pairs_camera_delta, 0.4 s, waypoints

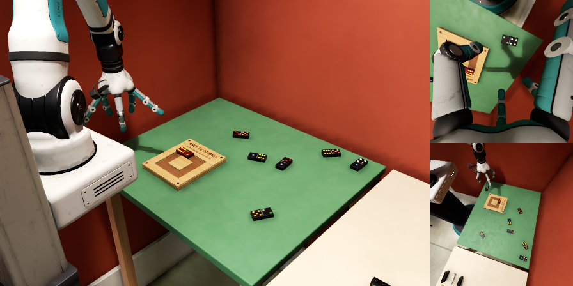R -275 -77 1268, 4 85 53, -25 -50 83, 97, tips 0 -62 147, 113 -37 129, 32 44 147, -32 44 147, -113 -37 129. Base. Camera 1535, -3 -85 -53

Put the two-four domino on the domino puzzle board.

position x=-22 y=+48 z=+19 rotation rx=+0.7 ry=+14.8 rz=+9.2 grip=-32 thumb thumb_x=+0 thumb_y=+15 thumb_z=+0 index index_x=+0 index_y=+0 index_z=-1 middle middle_x=-11 middle_y=-15 middle_z=+0 ring ring_x=+11 ring_y=-15 ring_z=+0 little little_x=+0 little_y=+0 little_z=-1 | base forward=+0 left=+0 turn_left=+0.0
